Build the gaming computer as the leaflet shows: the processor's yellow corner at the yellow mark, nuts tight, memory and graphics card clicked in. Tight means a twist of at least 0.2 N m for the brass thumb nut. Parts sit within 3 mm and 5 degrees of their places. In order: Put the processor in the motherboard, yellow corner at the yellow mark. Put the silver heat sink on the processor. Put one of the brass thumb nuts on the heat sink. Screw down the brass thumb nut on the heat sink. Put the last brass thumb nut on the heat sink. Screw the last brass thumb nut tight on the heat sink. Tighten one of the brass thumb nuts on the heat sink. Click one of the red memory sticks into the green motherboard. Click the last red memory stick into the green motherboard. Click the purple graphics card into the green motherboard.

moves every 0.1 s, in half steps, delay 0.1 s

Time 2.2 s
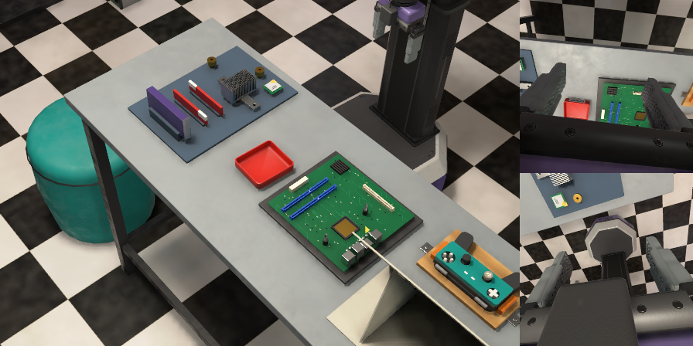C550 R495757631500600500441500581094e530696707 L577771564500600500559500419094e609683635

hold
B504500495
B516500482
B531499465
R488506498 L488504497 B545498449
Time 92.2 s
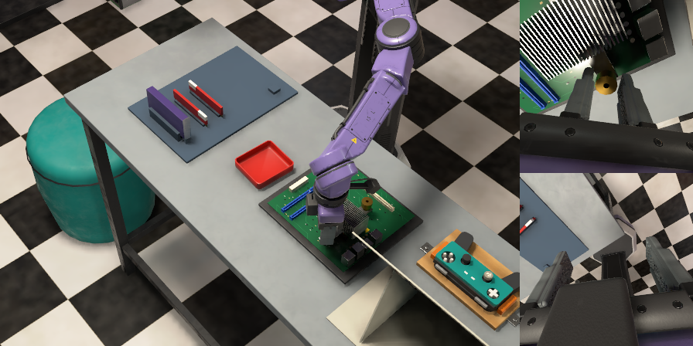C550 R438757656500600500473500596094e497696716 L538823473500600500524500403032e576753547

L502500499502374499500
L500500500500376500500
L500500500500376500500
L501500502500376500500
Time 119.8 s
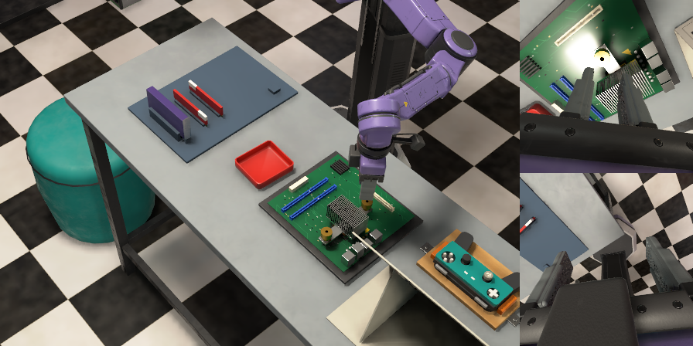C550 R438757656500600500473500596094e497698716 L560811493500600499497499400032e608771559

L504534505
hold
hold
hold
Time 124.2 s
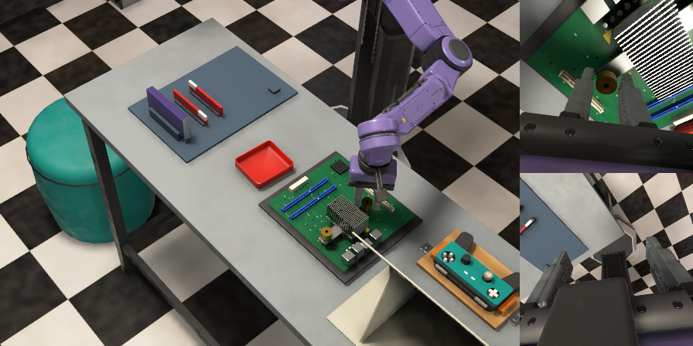C550 R438757656500600500473500596094e497696716 L562823494500600500401500513032e608779563

Le518444492
Le517444493
Le513446495
Le508448492
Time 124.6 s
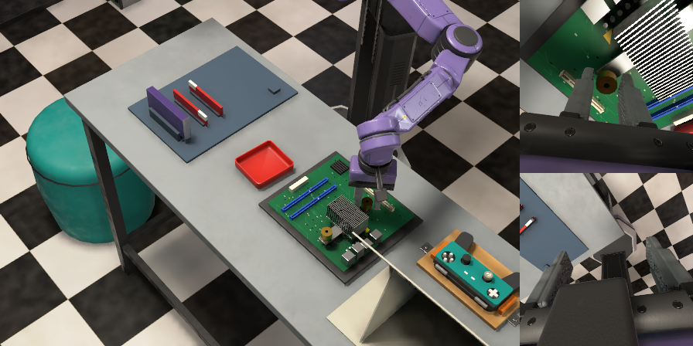C550 R438757656500600500473500596094e497696716 L562823494501600500401500513032e611769561

Le507448495
Le501450493
L501500502e503452497
Le500452496
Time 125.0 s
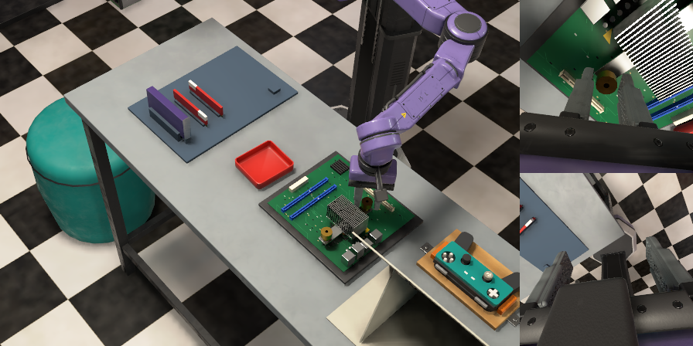C550 R438757656500600500473500596094e497696716 L562823494500600500401500513032e613758559

hold
Le500480500
hold
L500500500
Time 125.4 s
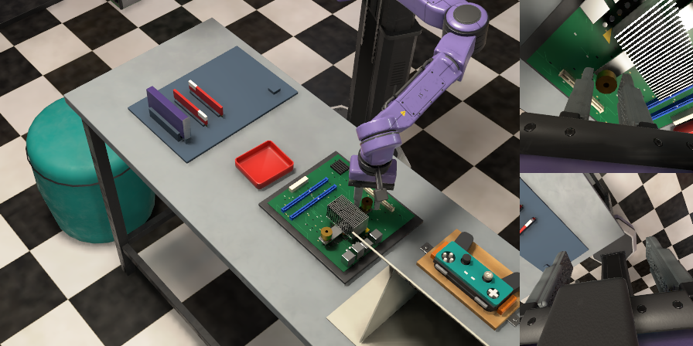C550 R438757656500600500473500596094e497696716 L562823494500600500401500513032e612754559

hold
hold
L498470501
L492444508
L466430528500496500500
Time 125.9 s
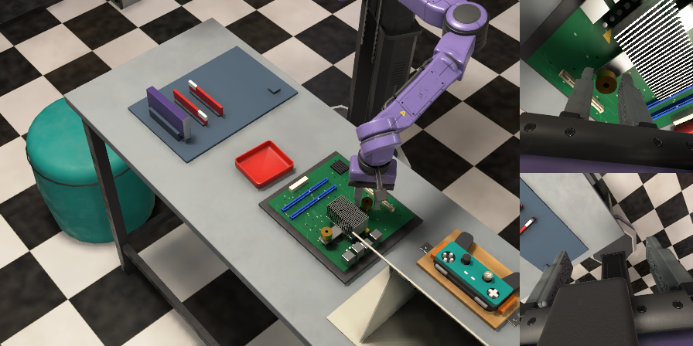C550 R438757656500600500473500596094e497696716 L562822494500600500401500513032e612753559

L436442553500490500500
L411458571500486500500
L401474579500482500500
L397484581501478502500
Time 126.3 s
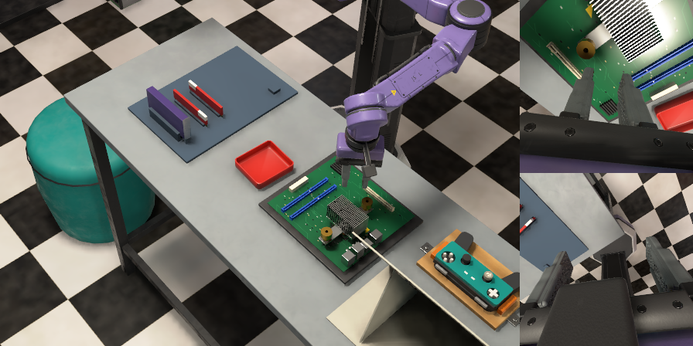C550 R438757656500600500473500596094e497696716 L552811502500600500400500508032e613751559

L397490581503476501495
L398492583503474501500
L398496583502474499500
L398498583500472500500
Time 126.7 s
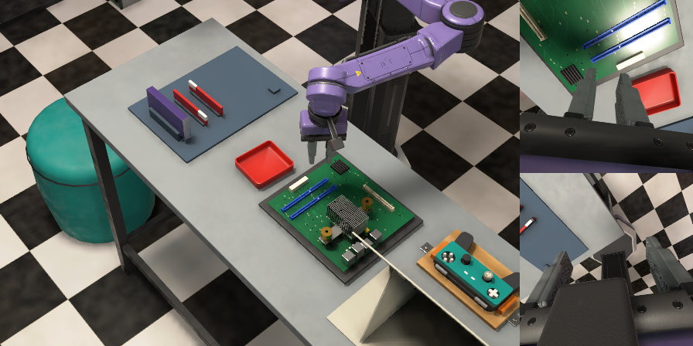C550 R438757656500600500473500596094e497696716 L534809516500600500400500494027e607750556

L397500581500472500495
L399502580501470502500
L399504580501470502500
L399504580501470502500
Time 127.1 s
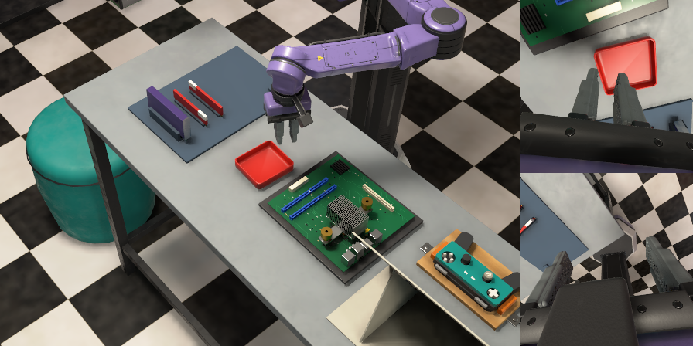C550 R438757656500600500473500596094e497696716 L513809533500600500404500474022e593751550

L398506583500470500500
L397506581500470500500
L399510580500470500500
L399510580501472502500
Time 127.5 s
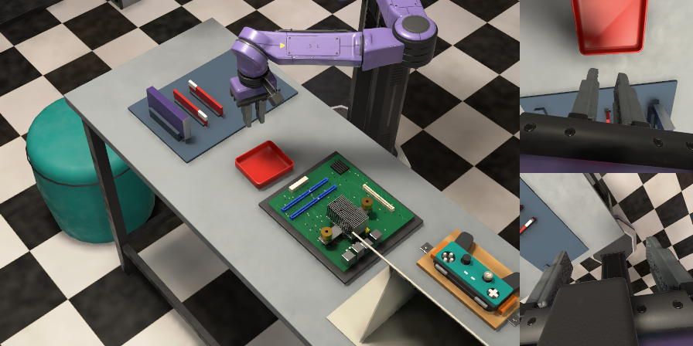C550 R438757656500600500473500596094e497696716 L494810548500600500410500456022e576753547

L400512582501474502500e398518505
L400516582501476502500
L401520579500476500500
L400524577501478502500
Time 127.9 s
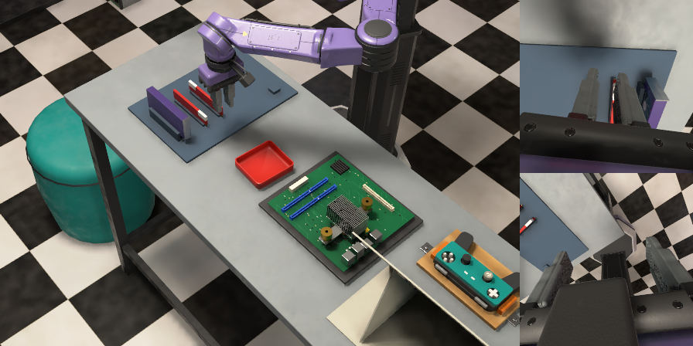C550 R438757656500600500473500596094e497696716 L478812561500600500418500443022e561755547

L405528573499482503500
L426532560499488503500
L448532542e446520525
L474524520501496502500
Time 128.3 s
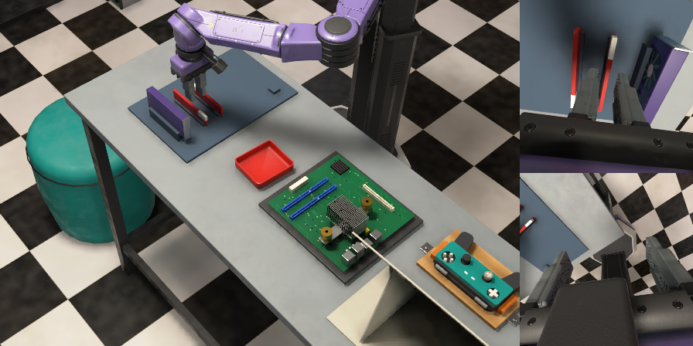C550 R438757656500600500473500596094e497696716 L461817574500600500425500434022e542757553

hold
hold
hold
hold
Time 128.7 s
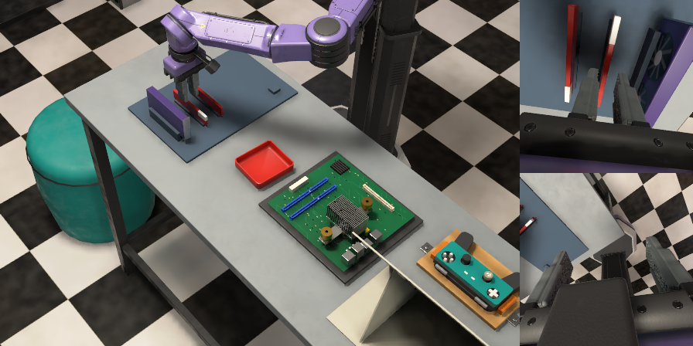C550 R438757656500600500473500596094e497696716 L458821576500600500426500432022e539759555

L502518499500504500500
L503538501499504498500
L502552499499504498500
L500548500
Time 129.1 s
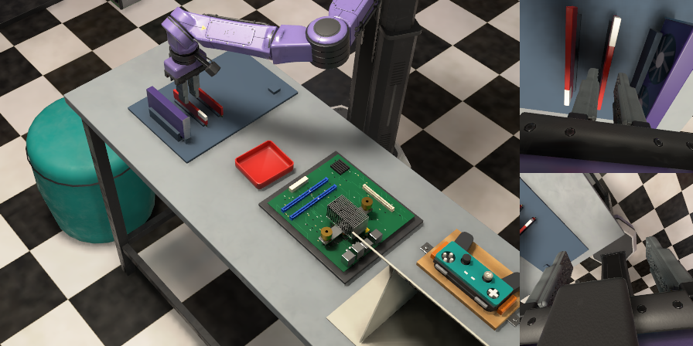C550 R438757656500600500473500596094e497696716 L458823576500600500425500433022e539760555

L500536500
L500524500
hold
hold
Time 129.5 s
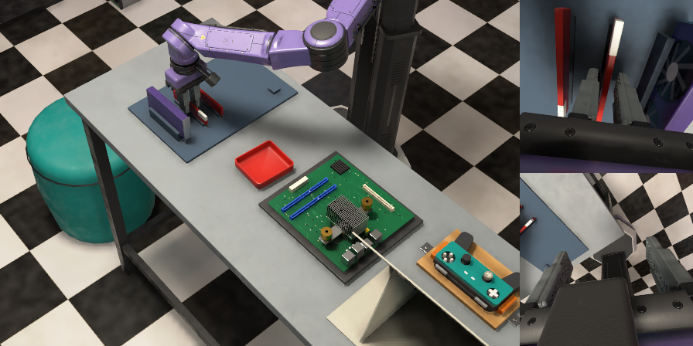C550 R438757656500600500473500596094e497696716 L458831577500600500425500434022e538763556

hold
L500500500500500500478
hold
hold
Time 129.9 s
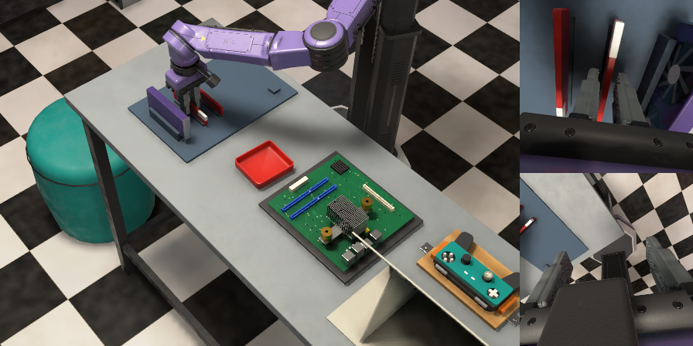C550 R438757656500600500473500596094e497696716 L458831576500600500425500434006e538763556

hold
L500498500
L500488500
L501474502
L501454502e505488496
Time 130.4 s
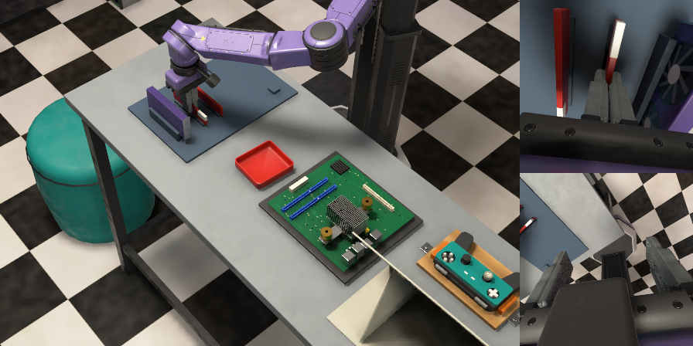C550 R438757656500600500473500596094e497696716 L458831576500600500425500434006e538762556

L501444502
L500456500
L500478500
hold
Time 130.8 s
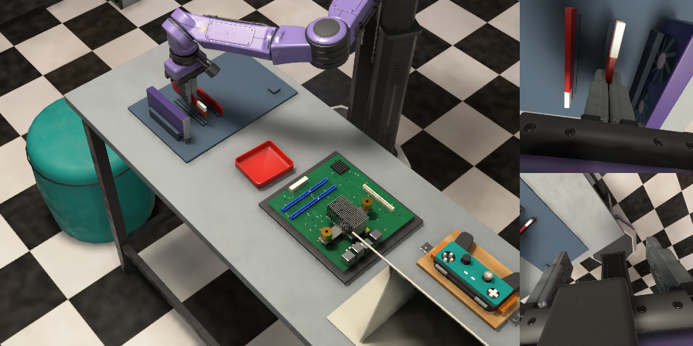C550 R438757656500600500473500596094e497696716 L458822577500600500425500434006e539760555

hold
L518488481500496500500
L538476462500490500500
L564472436500478500500
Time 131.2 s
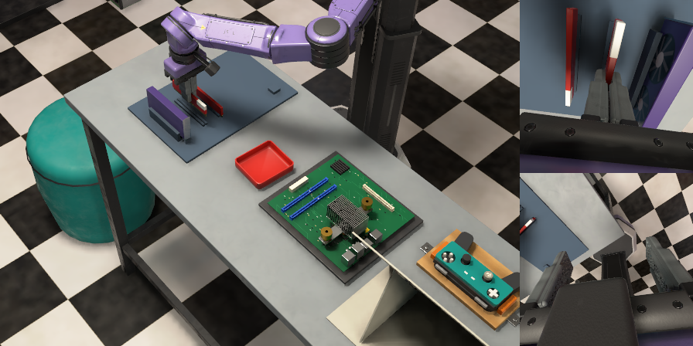C550 R438757656500600500473500596094e497696716 L459822576500600500425500434006e539759554

L582478422500464500500e591488468
L590486410500452500500
L593492406500444500500
L593496406501440497500
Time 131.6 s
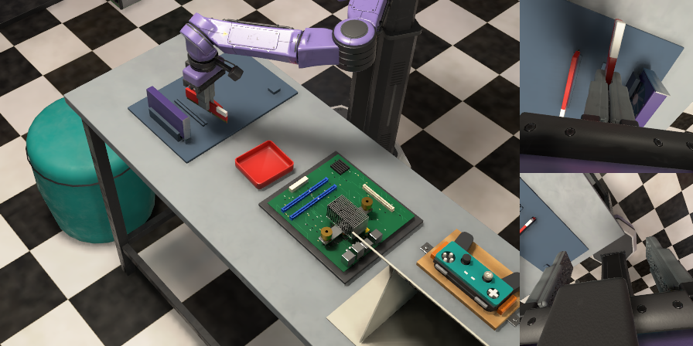C550 R438757656500600500473500596094e497696716 L472817563499600500439499420006e555756549

L593498408501436497500
L592500409502434499500
L593502408500432500500
L593502408500430500500
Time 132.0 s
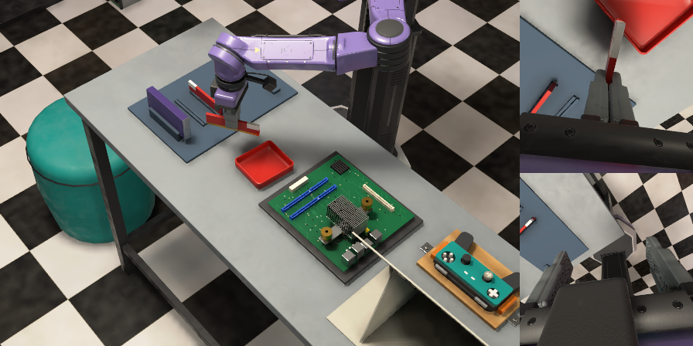C550 R438757656500600500473500596094e497696716 L488817546500600500475500403006e572754547

L592504409499430498500
L592504409499432498500
L591506407499436498500
L592508409500438500500
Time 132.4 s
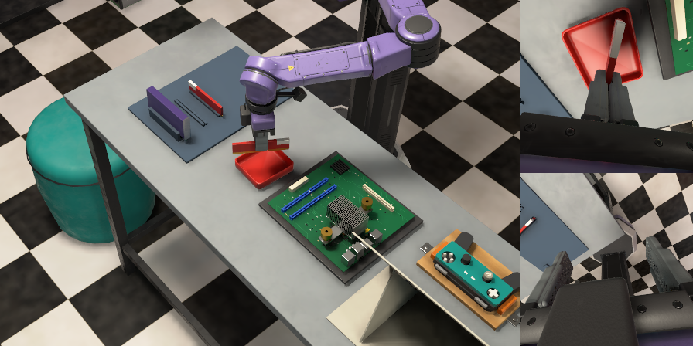C550 R438757656500600500473500596094e497696716 L505817529500600500518500402006e586752548

L592510409500442500500
L590510410500446500500e538490512
L587512413500454500500
L572516428499468498500
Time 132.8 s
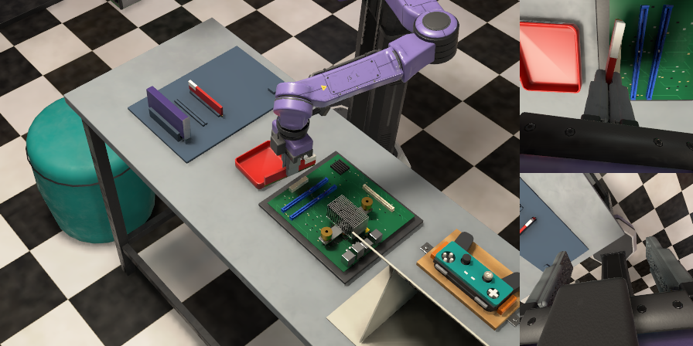C550 R438757656500600500473500596094e497696716 L522819512500600500553501415006e595752551

L554518449497482499500
L529512470
L512506488
L502500499500500500500
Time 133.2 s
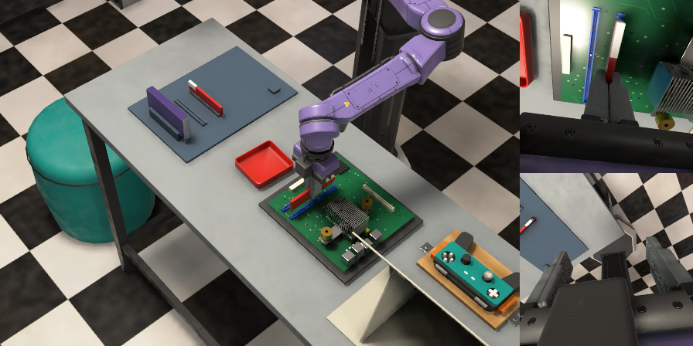C550 R438757656500600500473500596094e497695716 L533822501500600500566500425006e598751552

hold
hold
L498506501
L498514501
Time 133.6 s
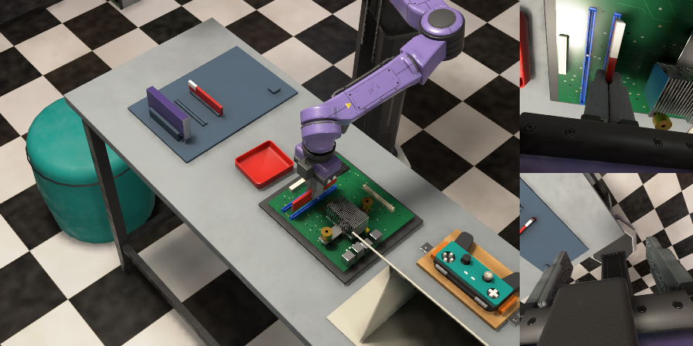C550 R438757656500600500473500596094e497695716 L533822501500600500566500425006e598751552

L499516503
L501514502
L501512502
L500514500
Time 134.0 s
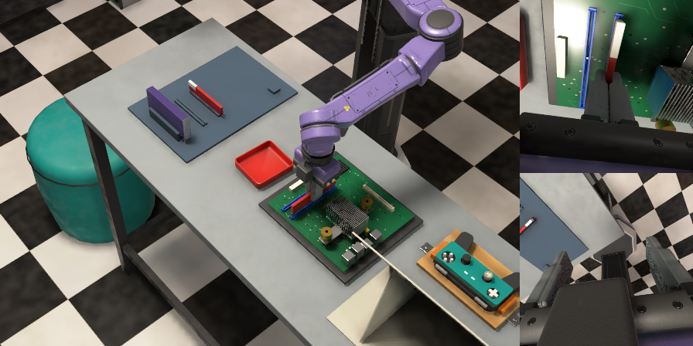C550 R438757656500600500473500596094e497695716 L533825501500600500566500425006e598751551

L500514500
L500518500
L500522500
L500526500
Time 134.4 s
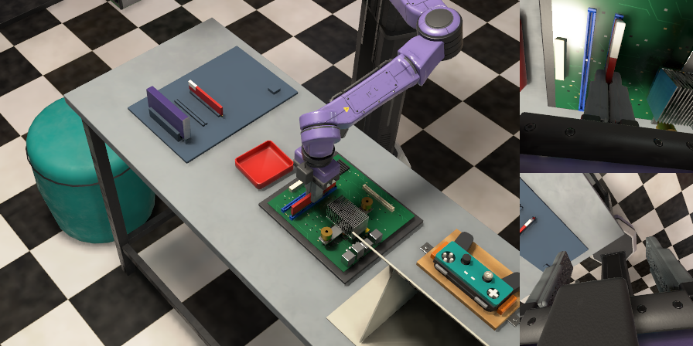C550 R438757656500600500473500596094e497695716 L533826501500600500566500425006e597751551

L500528500
hold
hold
L500506500
L500498500
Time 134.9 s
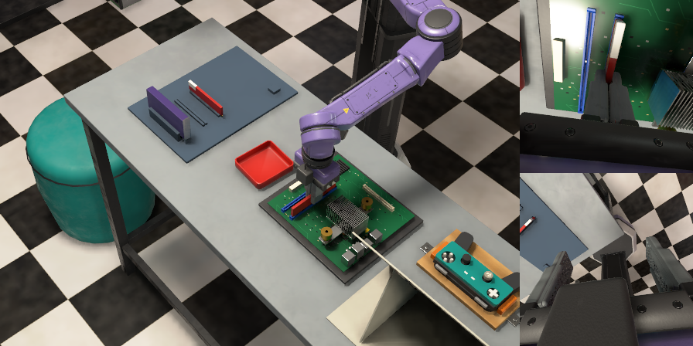C550 R438757657500600500473500596094e496695716 L533827501500600499566499425006e597751551

L500496500
hold
hold
hold
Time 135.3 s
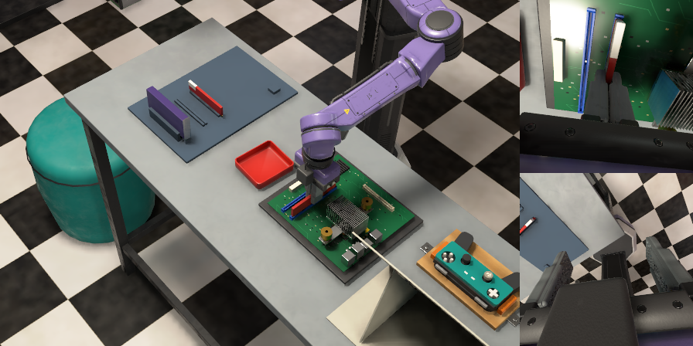C550 R438757656500600500473500596094e497695716 L533827501500600500566500425006e597751551

hold
L500496500500500500514
L500496500500500500509
hold
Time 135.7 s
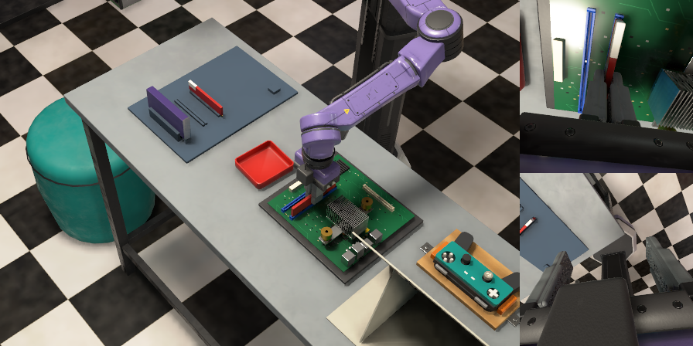C550 R438757656500600500473500596094e497695716 L533827501500600500566500425018e597751551

hold
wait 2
L498470501
L497440503
L486416517500502500500
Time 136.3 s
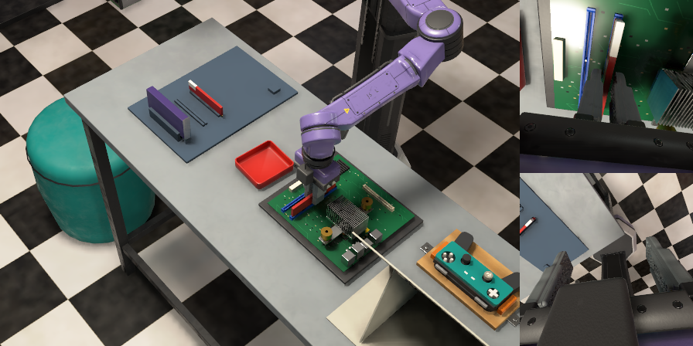C550 R438757656500600500473500596094e497695716 L533826501500600500566500425015e598751551

L474420537500506500500
L451444564500518500500
L433474587501532497500
L419496602501546497500
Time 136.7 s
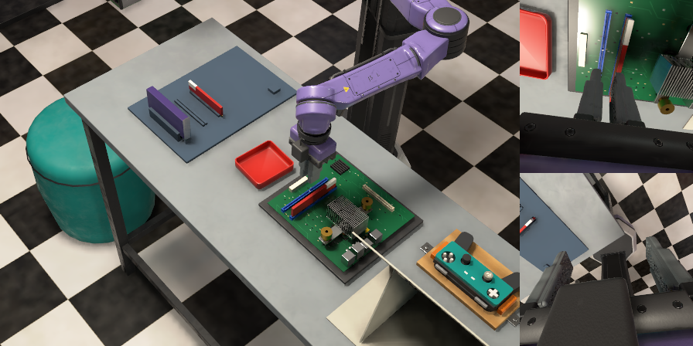C550 R438757656500600500473500596094e497695716 L529812507499600499563500422015e600751552

L417502605502554499507
L417506605500560500500
L418506604500564500500
L420508604500568500500
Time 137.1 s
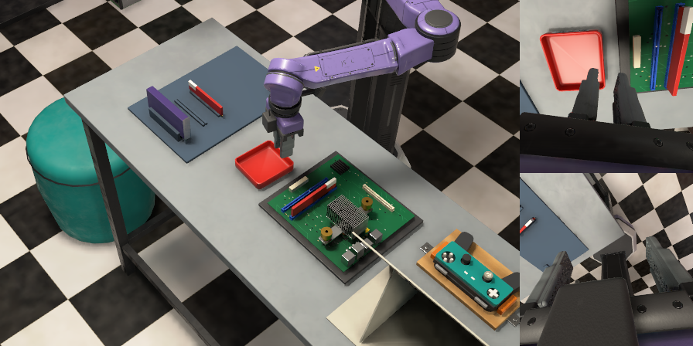C550 R438757656500600500473500596094e497695716 L514812525500600500535500406022e594751550

L420508604503570501500
L418510604503570501500e431512486
Re500508500 L418510604500570500500e422518490
L420512604500568500500
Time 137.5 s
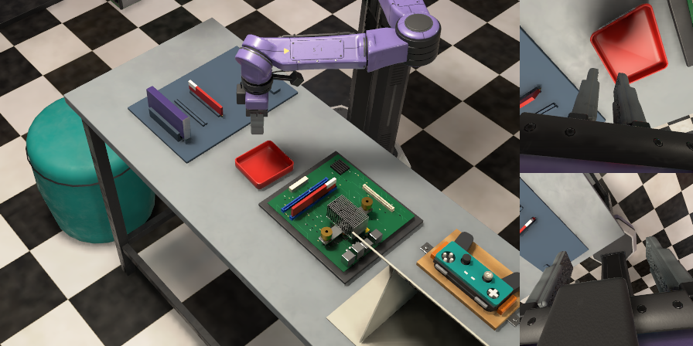C550 R438757656500600500473500596094e497695716 L499813544500600500492500400022e583752547

L420512604500566500500
L418512604501562502500
L418514604501560502500
L419518602500554500500
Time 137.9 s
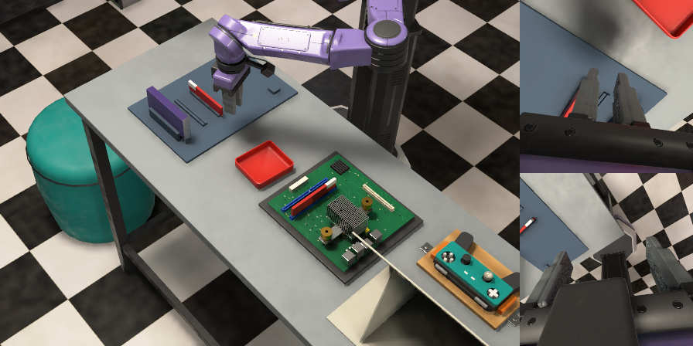C550 R438757656500600500473500596094e497696716 L483816565500600500448500415022e562755547

L424520598500546500500e402524525
L437520581501532502500e417520525
L454520561501518502500e443516520
L476514530e470508511
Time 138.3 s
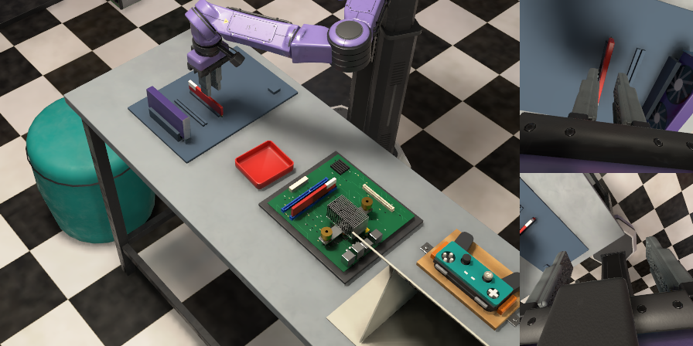C550 R438757656500600500473500596094e497696716 L471819581501600500428500431022e548758551

L490504513501502502500e487504505
Le500502500
L500500500
hold
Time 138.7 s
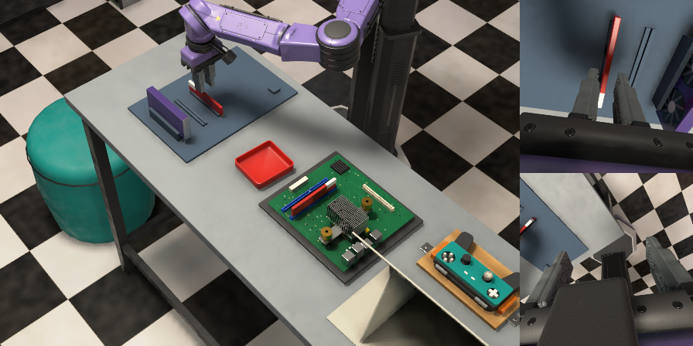C550 R438757656500600500473500596094e497697716 L467821585500600500425500434022e544759552

hold
hold
L500518500
L499534498
